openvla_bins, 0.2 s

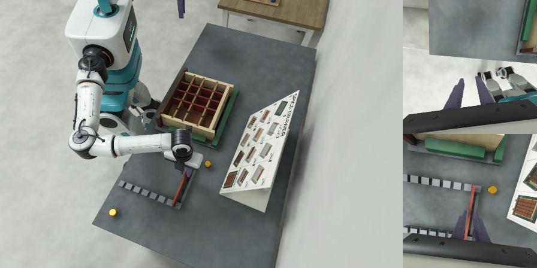R -63 152 1008, 0 50 86, 94 30 -17, 20. L -101 -633 1327, 0 51 86, -13 85 -50, 34. Base. Camera 1021, 0 -51 -86

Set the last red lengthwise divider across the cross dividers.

128 130 133 128 128 128 39 128 128 128 128 128 128 68 128 128 128
